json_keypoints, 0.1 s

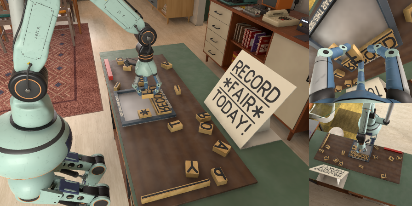R 396 19 880, 1 1 -100, 93 36 1, 49, tips 0 -35 147, 24 13 145, -29 19 146. Base. Camera 192 -799 1435, 23 77 -60, 96 -28 0
{"arm": {"points": [394.9, 18.1, 999.8, 364.3, 6.9, 879.4, 428.2, 31.8, 880.3], "thumb": [0.0, -34.9, 146.6], "index": [23.5, 13.5, 144.7], "middle": [-29.1, 19.1, 146.3]}, "base": [0.0, 0.0, 0.000]}

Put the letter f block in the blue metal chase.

{"arm": {"points": [367.2, -9.4, 990.8, 344.5, -21.8, 870.6, 391.8, 3.7, 871.1], "thumb": [0.0, -28.0, 145.1], "index": [23.4, 13.0, 144.3], "middle": [-24.1, 9.1, 144.3]}, "base": [-0.1, 0.1, 0.000]}
